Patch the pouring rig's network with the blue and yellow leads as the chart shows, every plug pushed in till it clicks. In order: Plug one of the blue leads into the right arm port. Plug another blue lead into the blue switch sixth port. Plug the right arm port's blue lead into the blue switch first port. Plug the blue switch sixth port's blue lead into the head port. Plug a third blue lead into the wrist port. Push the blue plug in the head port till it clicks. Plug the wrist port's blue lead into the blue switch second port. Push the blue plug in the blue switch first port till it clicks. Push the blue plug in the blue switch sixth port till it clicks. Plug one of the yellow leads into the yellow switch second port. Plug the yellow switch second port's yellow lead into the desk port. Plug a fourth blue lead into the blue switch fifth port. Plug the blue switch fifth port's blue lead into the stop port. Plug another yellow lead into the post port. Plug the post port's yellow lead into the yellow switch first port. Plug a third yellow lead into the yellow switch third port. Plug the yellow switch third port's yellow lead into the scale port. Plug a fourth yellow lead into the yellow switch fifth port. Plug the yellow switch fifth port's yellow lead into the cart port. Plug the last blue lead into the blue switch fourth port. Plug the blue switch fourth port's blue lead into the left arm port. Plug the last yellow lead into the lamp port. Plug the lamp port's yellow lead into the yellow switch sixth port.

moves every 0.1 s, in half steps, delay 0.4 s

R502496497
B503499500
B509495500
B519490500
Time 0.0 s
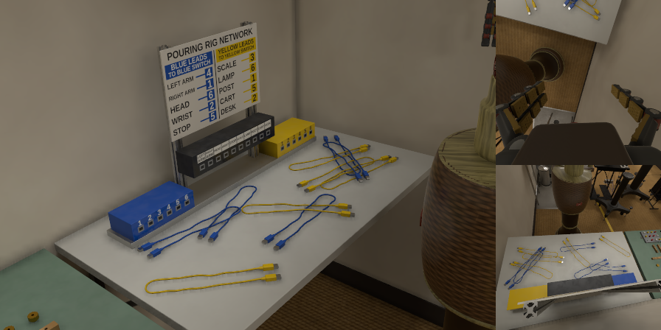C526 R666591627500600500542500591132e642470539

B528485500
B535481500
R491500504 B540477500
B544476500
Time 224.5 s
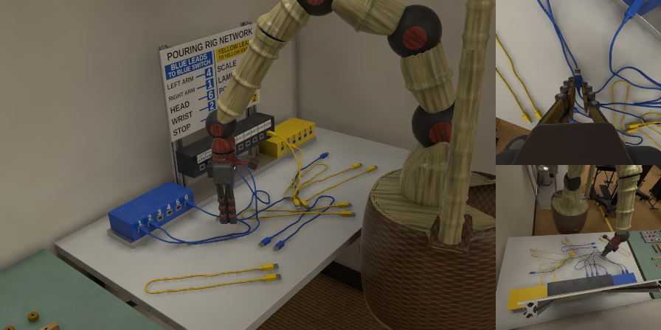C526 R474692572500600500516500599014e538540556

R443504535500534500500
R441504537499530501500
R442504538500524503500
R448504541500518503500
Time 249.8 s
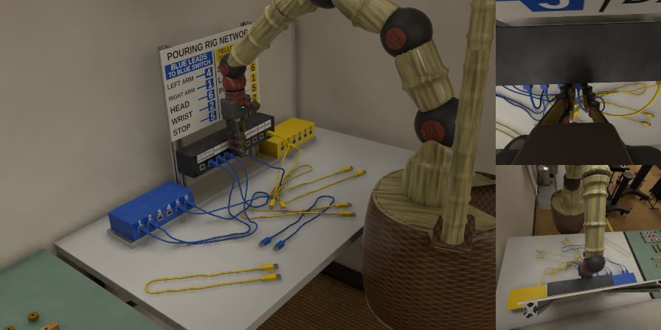C526 R483673642501600500564500576014e547542588

hold
hold
R503494500
R500494500500502500514
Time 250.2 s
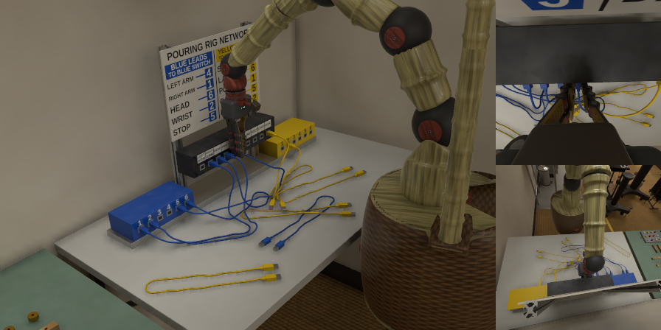C526 R483673642500600500564500577014e548541588

R500494500500502500507
hold
R501496501
hold
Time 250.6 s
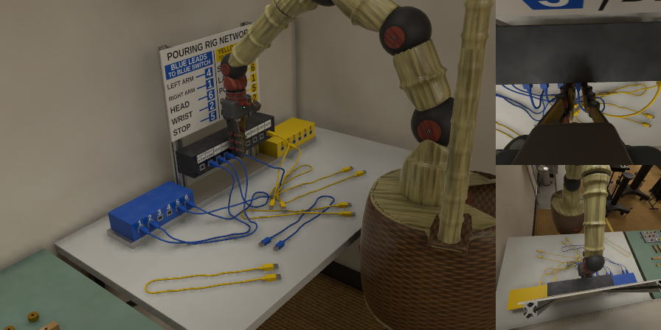C526 R483673642500600500564500577014e548541587

hold
hold
hold
hold
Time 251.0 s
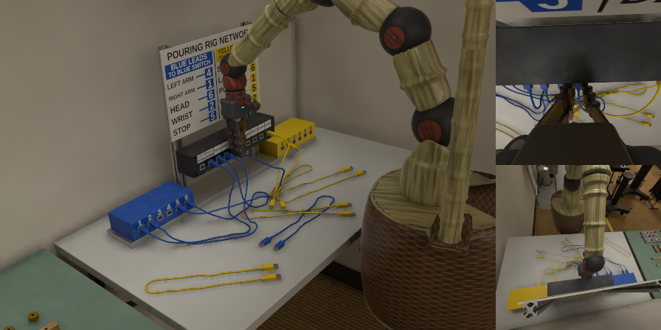C526 R483673642500600500565500576017e548541588

hold
R503476497
R507458493500496500500
R523458475500482500500
R546480453500464500500
R554492446500450500500
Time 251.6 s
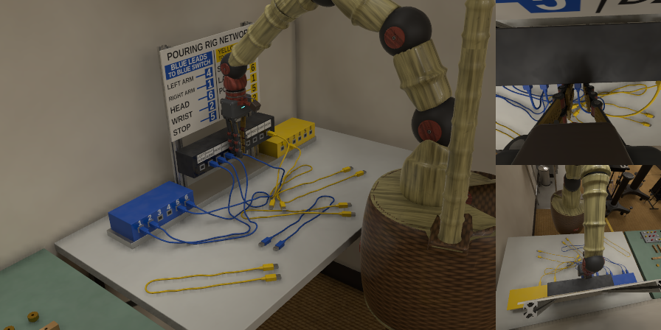C526 R483673642500600500565500576021e548541588

R551494449500446500500
R544498453499444499500
R541500456499444499500
R538502461500444500500
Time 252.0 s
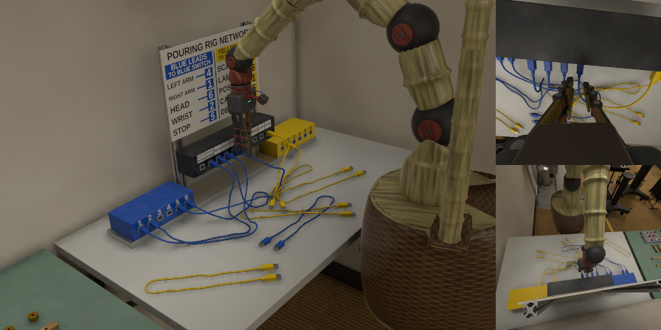C526 R489667636499600500551500586021e553535583

R536504466500444500500
R532508470500444500500
R529516470499446499500
R528524471499446499500
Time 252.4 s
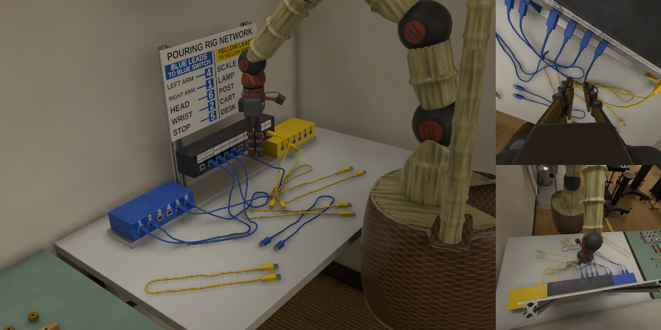C526 R497667627499600500514500599021e559530577

R525526474500444500500
R525528477500444500500
R523530478500444500500
R523534481500444500500
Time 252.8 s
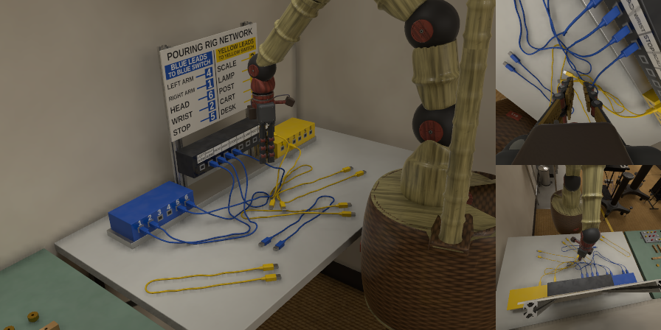C526 R504670621500600500475500597021e563527574

R519534485500444500500
R520534486500444500500
R517534489500444500500
R517536489500446500500
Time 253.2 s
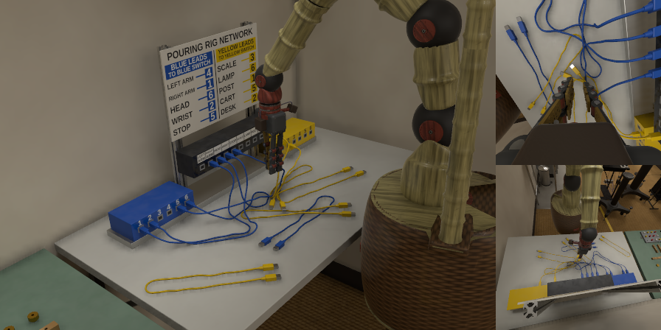C526 R508677616500600500439500579021e563528574

R516538491500446500500
R513542493500444500500
R511544495500444500500
R507544496501444501500
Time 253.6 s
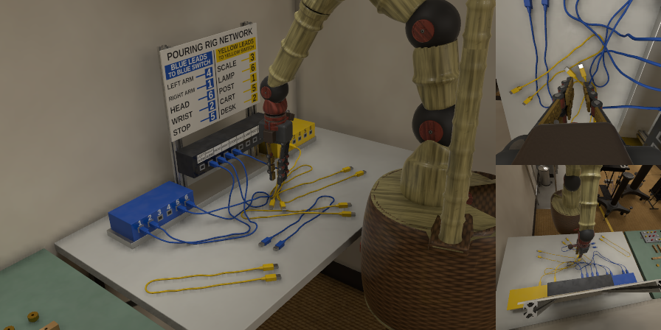C526 R512685613500600499413500549021e561531575

R503540500501446501500
R503532503500456500500
R503524503500470500500
R501510501501484501500
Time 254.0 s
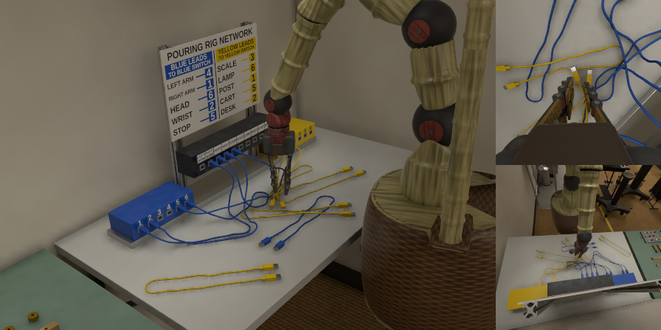C526 R515694612501600499401501512021e558535578

hold
hold
hold
hold
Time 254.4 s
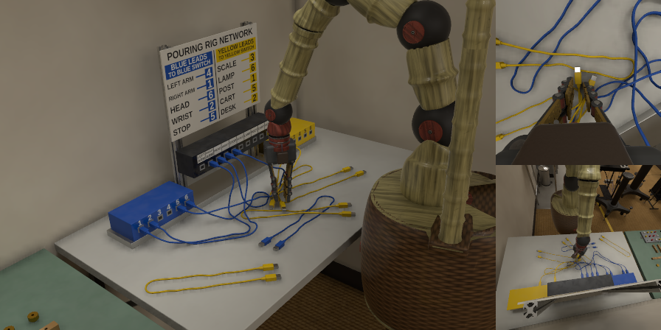C526 R515701613501600499401501484021e554540581

hold
hold
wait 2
R503500497500500500503
R503502497500500500497
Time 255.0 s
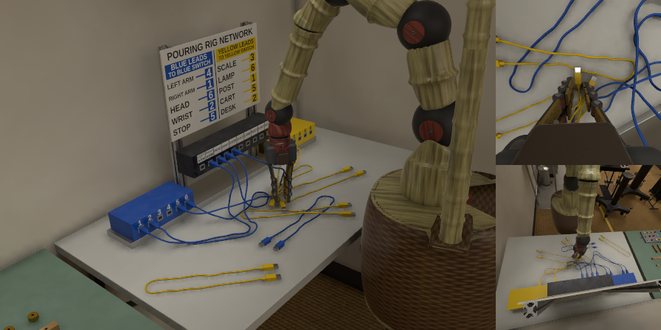C526 R515701613500600500401500483021e554540581

R503506497
R503508500
R503510500
R500510500500500500506
R501508499
R501504499
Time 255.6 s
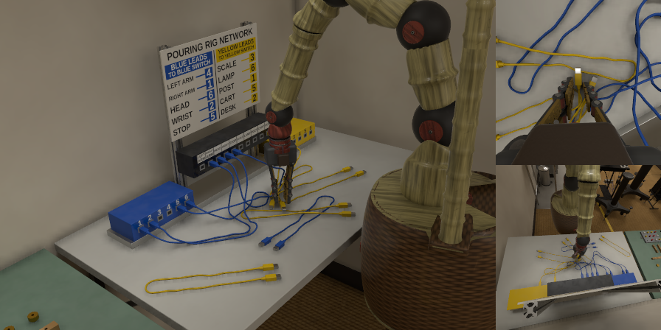C526 R515702612500600500401500483021e554541581

R501500499
R501498499
R501498499499500501490
hold
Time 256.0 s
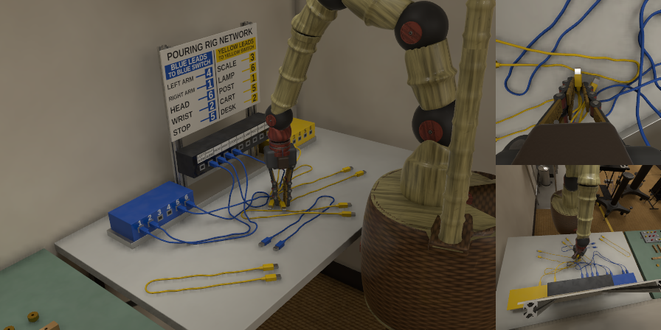C526 R515704612500600500401500483018e553542582

R503498500500500500500
hold
hold
hold
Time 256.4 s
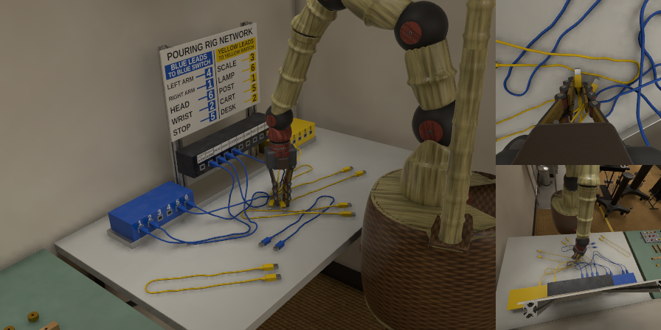C526 R515705612500600499401500483015e552543583

R501496499
hold
hold
hold
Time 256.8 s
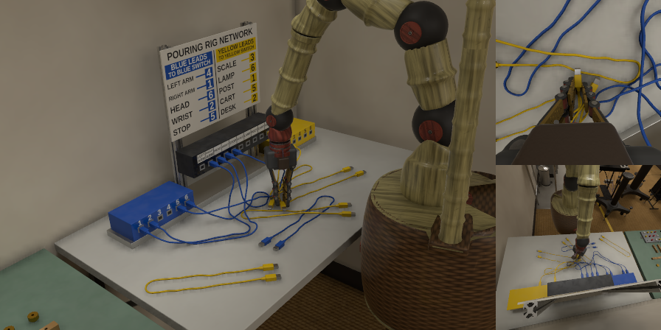C526 R515705612500600500401500483014e552543583

R503490494
R502484490
R503476483
R505474479
R506476472
R505482468
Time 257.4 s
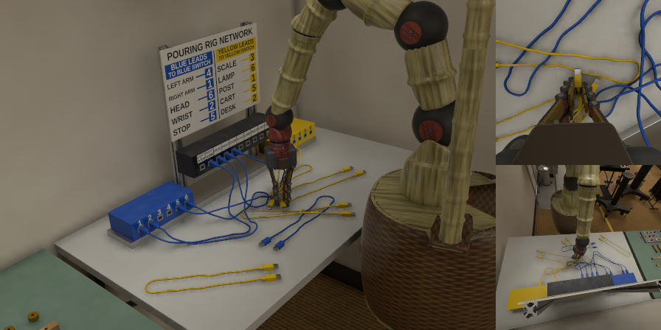C526 R515704612500600500401500483014e553542583

R504484466500502500500
R505486465499504499500
R505488465499504501500
R505488465499504501500
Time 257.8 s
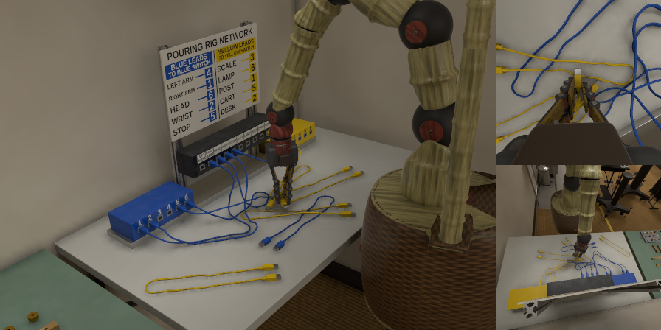C526 R516700608500600500401500483014e555539579

R509488466500506500500
R514486468500508500500
R518486469499512499500
R519482474497516500500
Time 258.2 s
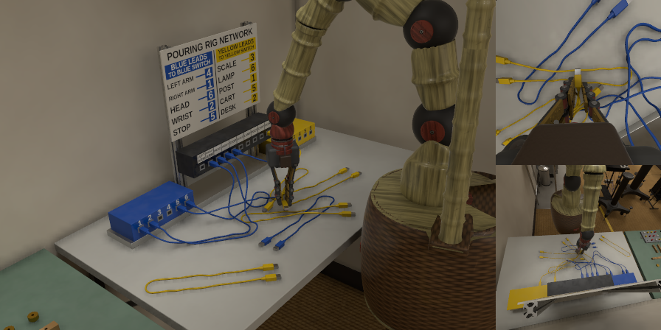C526 R516698601500600500401500485014e556536574

R520482475499520501500
R523482475500524500500
R526482478500528500500
R526482481499530499500
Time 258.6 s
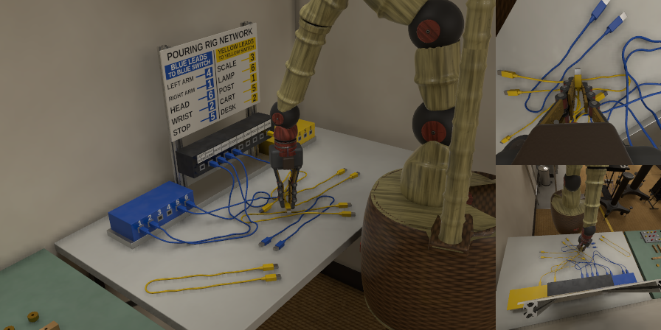C526 R518696594500600500400500491014e558533570

R522486485499526499500
R517490489500518500500
R510494496500508500500
hold
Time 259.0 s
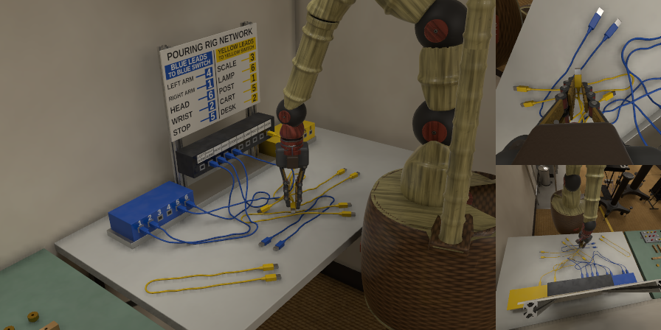C526 R523693590500600500400500507014e562530566

hold
hold
hold
hold
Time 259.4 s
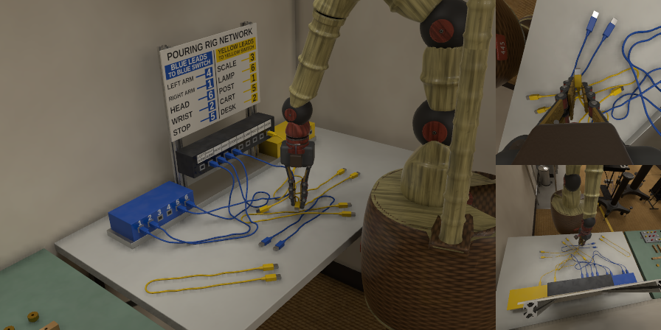C526 R526691587500600500402500521014e565528564

R503496500
hold
R503496500
hold
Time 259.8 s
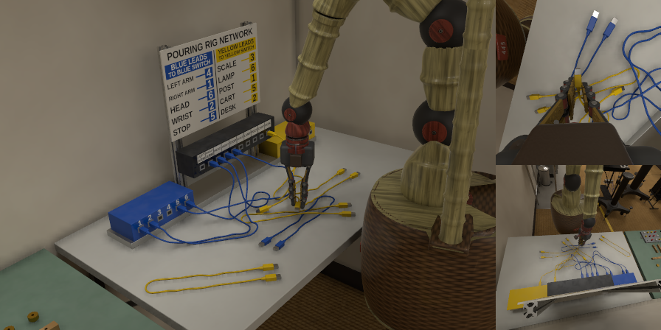C526 R526691587500600499402500521014e565528565

hold
hold
hold
hold
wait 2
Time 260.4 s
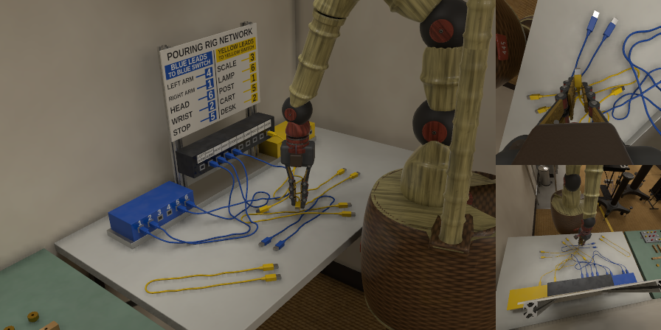C526 R526691587500600499402500521014e565528564

R507492504500510500500
R510488510500518500500
R514482517501528501500
R516480520500534500500
R518480525500538500500
R516480526501538499500
R515480527501538499500
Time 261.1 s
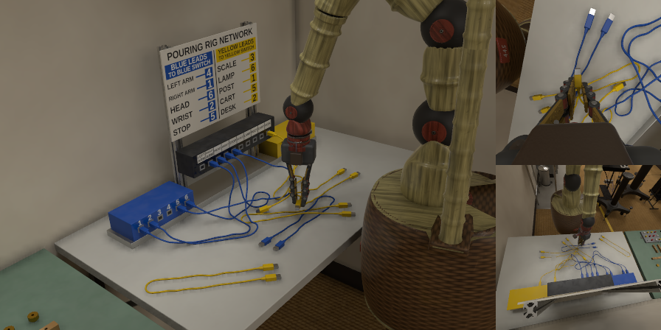C526 R527690589500600499404500529014e566527565

R515480527501538499500
R515482530500538500500
R515482530500538500500
R515482533500538500500
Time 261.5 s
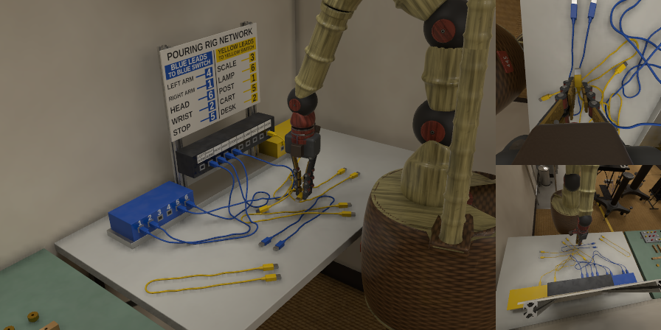C526 R530686594500600500415500553014e570525565

R512482536501538499500
R509484538501538499500
R506484541501538499500
R502484545500538500500
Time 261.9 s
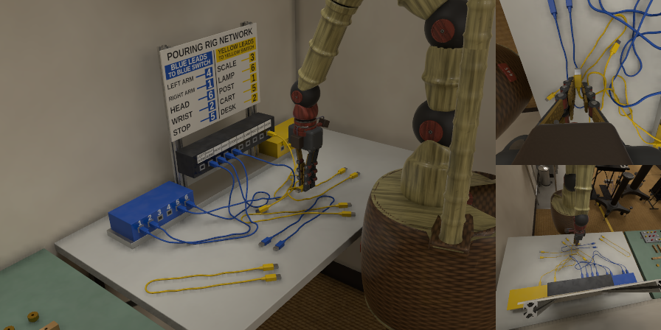C526 R532683600500600499432500574014e573524566

R500484547500538500500
R500486547500538500500
R497484547501538499500
R496484545501538499500
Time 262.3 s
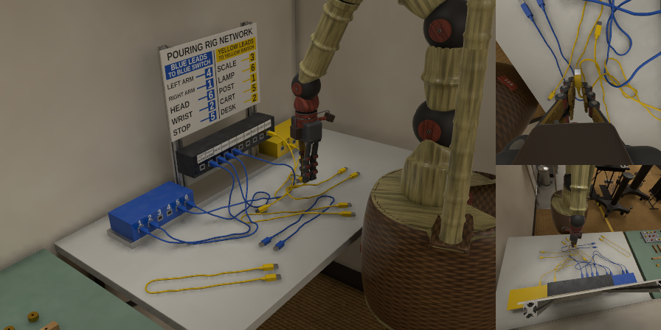C526 R533680608500600500454500589014e575523569

R493484545503538500500
R492486544501538501500
R489486544500536500500
R488488545501536499500
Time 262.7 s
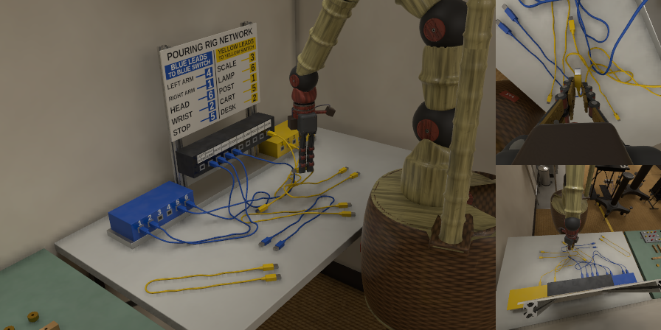C526 R532677618500600499480501598014e575524573

R485488545501538499500
R480488543501538501500
R478486546501538501500
R475488546501536501500
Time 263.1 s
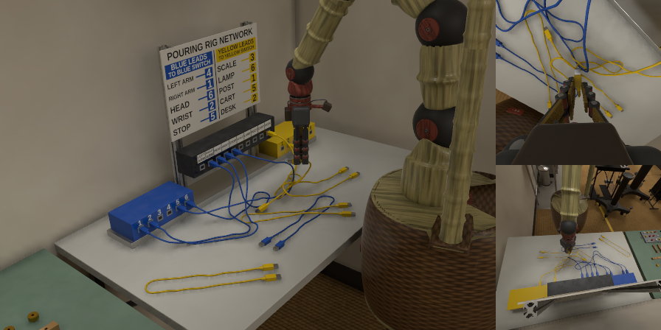C526 R530675628500600499506501600014e574525577

R472490546500534500500
R469494543501530499500
R465496542503526500500
R464496537501522501500
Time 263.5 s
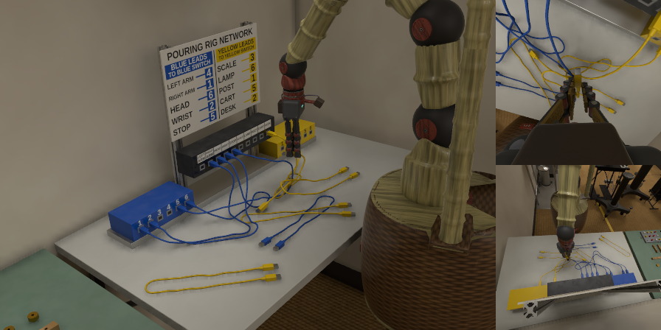C526 R526673638500600500533500594014e572527581

R462496536501520501500
R459496536501518501500
R457496536501516501500
R455496534501512501500
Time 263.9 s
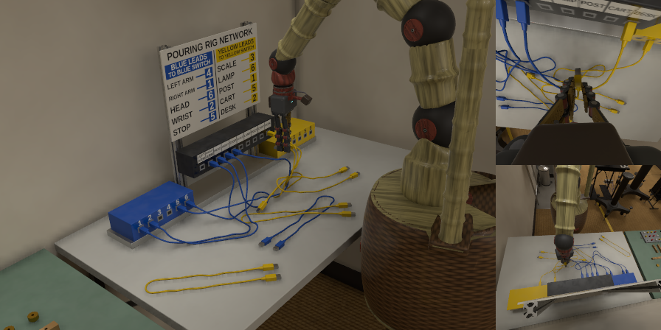C526 R519673647500600500552500586014e568531587

R458496531500508500500
R467494526501506501500
R478494518
R490496507
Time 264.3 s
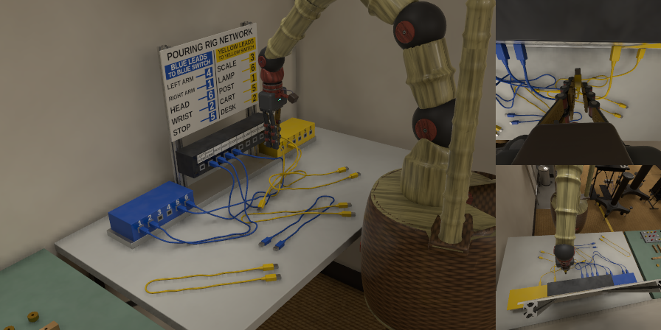C526 R510673655500600500562500578014e563535592

hold
hold
hold
R501496499
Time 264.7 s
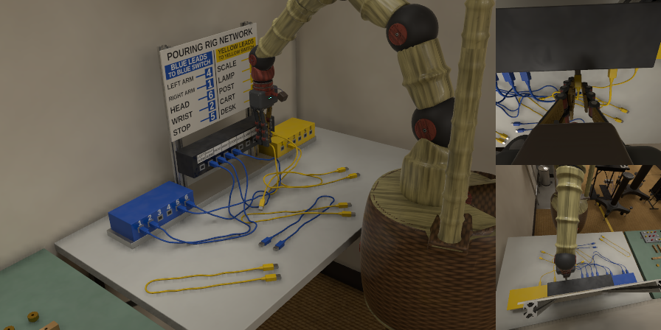C526 R504673660499600500565500576014e559539595

hold
R500494497499500499500
hold
hold
hold
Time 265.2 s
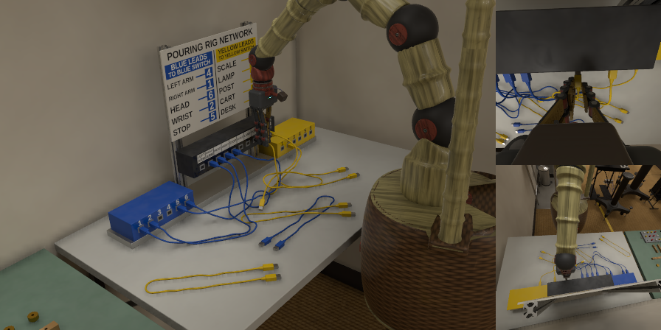C526 R504673660499600501565500576014e559539595

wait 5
R499496501
R497496503
R497498503
R497496500
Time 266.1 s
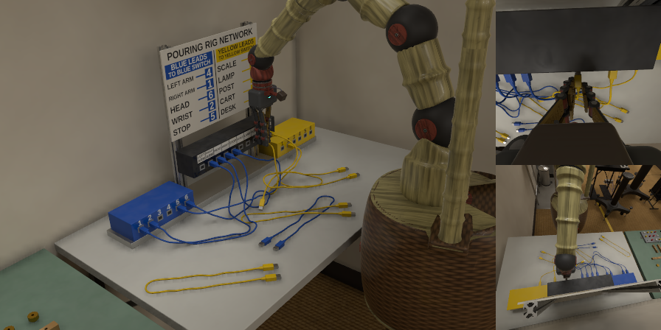C526 R504672660500600500565500576014e558540596

R497496500
R496494501
R496496504
R496496504
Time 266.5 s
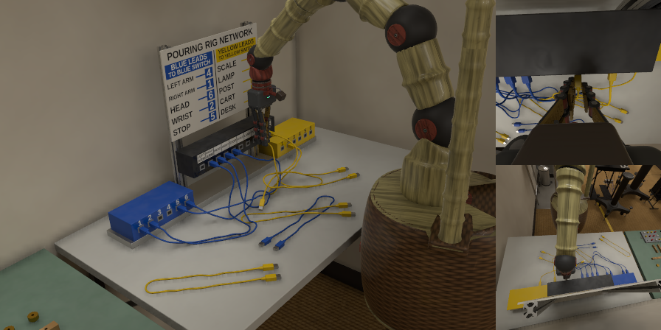C526 R503673661500600500565500576014e558540596

R494496506
R493496504
hold
R497496503
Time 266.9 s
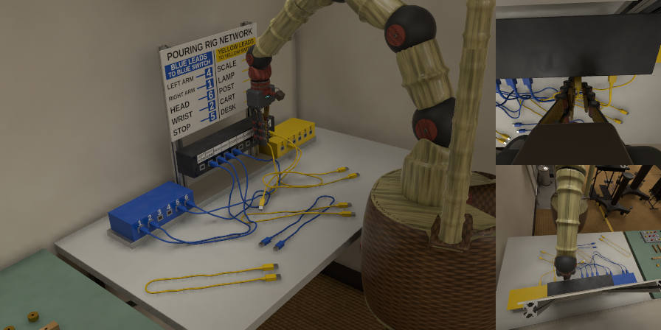C526 R502672661500600499565500576014e557541597

hold
hold
R496498504
R494498506503502503500
R490498507
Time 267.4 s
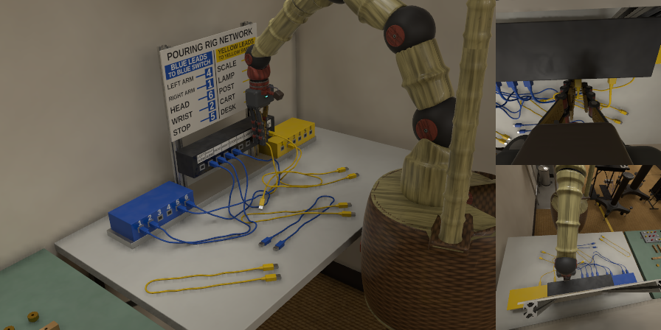C526 R501672662500600499565500576014e557541597

R487498510
R488498511504500502500
R488498511
R487498512504500504500
